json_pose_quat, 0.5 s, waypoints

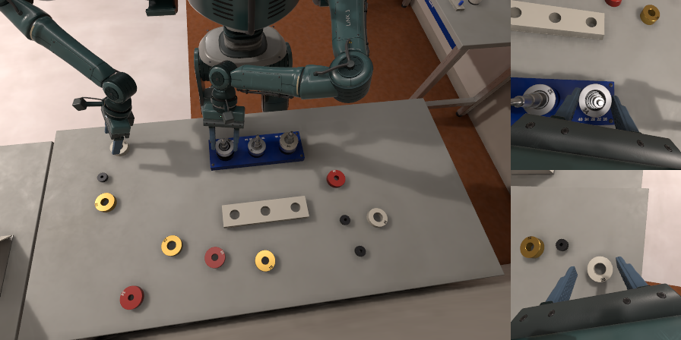R 277 -434 62, 18 -46 -87, -94 -34 -1, 72. L 342 -98 79, 49 -10 -87, -18 -98 1, 54. Base. Camera 729 -79 787, -39 8 -92, 13 99 3
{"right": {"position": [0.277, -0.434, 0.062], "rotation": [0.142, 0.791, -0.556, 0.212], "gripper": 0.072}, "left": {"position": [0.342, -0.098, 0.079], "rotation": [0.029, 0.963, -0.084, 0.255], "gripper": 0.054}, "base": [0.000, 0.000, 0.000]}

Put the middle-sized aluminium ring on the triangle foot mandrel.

{"right": {"position": [0.277, -0.433, 0.062]}, "left": {"position": [0.340, -0.099, 0.072], "gripper": 0.044}, "base": [-0.001, 0.000, 0.000]}
